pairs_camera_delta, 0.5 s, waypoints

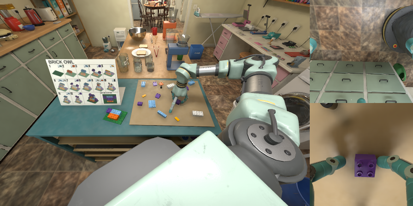R 154 -9 722, 0 64 77, 49 67 -56, 105, tips 0 -36 146, 30 18 147, -95 55 129. L -540 233 249, 0 64 77, 85 -41 34, 142, tips 0 82 147, 71 -41 147, -71 -41 147. Base. Head -32 50. Camera 1437, 0 -64 -77

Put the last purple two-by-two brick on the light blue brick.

R: position x=+2 y=+3 z=-6 rotation rx=-0.1 ry=+1.3 rz=+1.4 grip=+1 thumb thumb_x=+0 thumb_y=+0 thumb_z=+0 index index_x=+0 index_y=+0 index_z=+0 middle middle_x=+0 middle_y=+0 middle_z=+0 | L: position x=+0 y=+0 z=+0 rotation rx=+0.0 ry=+0.1 rz=+0.0 | base forward=+0 left=+0 turn_left=+0.0 | head pan=+0.1 tilt=+0.0
